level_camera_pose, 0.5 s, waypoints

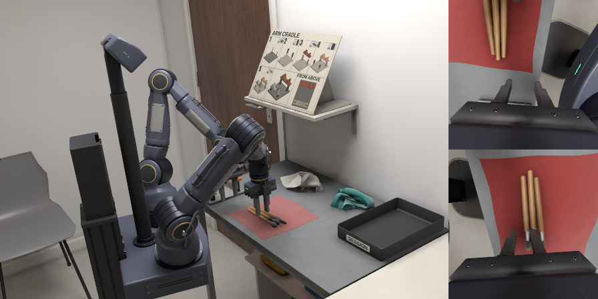R 49 863 1618, 0 100 0, 85 0 52, 28. L -70 842 1726, 0 100 0, -85 0 -53, 46. Base. Camera 913, -4 35 93, 99 11 0
R512716655500600500585500552028 L482710681500600500415500447046 B500500500

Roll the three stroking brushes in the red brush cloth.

R509718636500600500585500552031 L488719670500600500415500447036
